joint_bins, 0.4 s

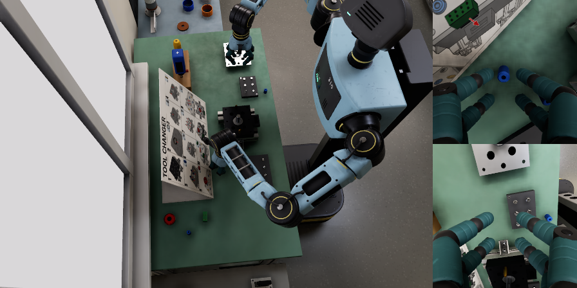R joints 92 82 -98 134 86 -86 -119, 348 -283 1000, 0 0 -100, -99 16 0, 26, tips 19 -21 131, 19 21 131, -19 21 131, -19 -21 131. L joints 65 34 -88 97 -113 80 -70, 446 106 862, 0 0 -100, -70 -72 0, 25, tips 19 21 131, 19 -21 131, -19 -21 131, -19 21 131. Torso joints 758. Base. Camera 482 577 2106, -1 -41 -91, -100 8 -2

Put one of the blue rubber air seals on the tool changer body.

128 128 128 128 128 128 128 60 128 128 128 128 128 128 128 128 128 128 128 128 128 130 128 129 128 128 128 60 128 128 128 128 128 128 128 128 128 128 128 128 128 128 128 128
